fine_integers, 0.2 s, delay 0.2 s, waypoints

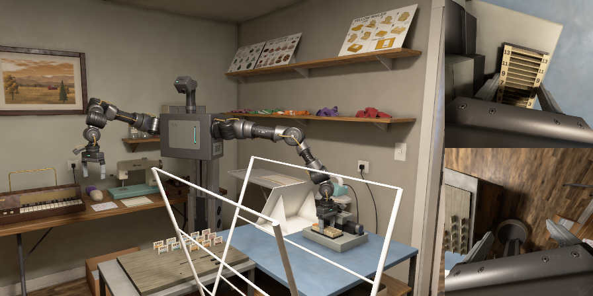R 580 -255 1146, 0 0 -100, 0 -100 0, 110. L 90 824 872, 3 5 -100, 87 -50 0, 73. Base. Camera 1711 1011 1502, -89 -43 -14, -43 90 0
57950,-25519,114583,-31414,4,16,11000,8972,82350,87169,-26923,-15545,-756,7321,0,0,0

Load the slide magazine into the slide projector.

58006,-25540,114499,-31412,7,22,11000,8980,82318,87116,-26985,-15577,-703,8621,-2,4,-1
